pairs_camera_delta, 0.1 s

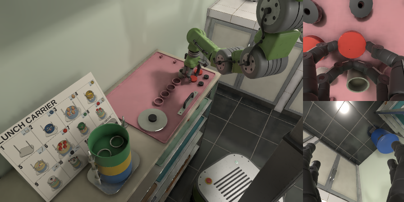R 677 -379 1282, 0 70 72, -99 8 -9, 126, tips 18 -74 147, 18 74 147, -18 74 147, -18 -74 147. L 219 -137 1300, 0 69 72, -66 54 -52, 42, tips 18 26 146, 18 -32 146, -18 -6 140, -18 6 140. Base. Camera 859, 0 -69 -72

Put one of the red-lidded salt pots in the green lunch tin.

R: position x=+0 y=+0 z=+0 rotation rx=+0.1 ry=+0.0 rz=+0.0 index index_x=+0 index_y=+0 index_z=+0 middle middle_x=+0 middle_y=+0 middle_z=+0 ring ring_x=+0 ring_y=+0 ring_z=+0 | L: position x=+0 y=+3 z=+1 rotation rx=+0.0 ry=-0.1 rz=+0.0 grip=-15 thumb thumb_x=+0 thumb_y=-25 thumb_z=-9 index index_x=+0 index_y=+37 index_z=-13 middle middle_x=+0 middle_y=+13 middle_z=-6 ring ring_x=+0 ring_y=-12 ring_z=-6 | base forward=+0 left=+0 turn_left=+0.0
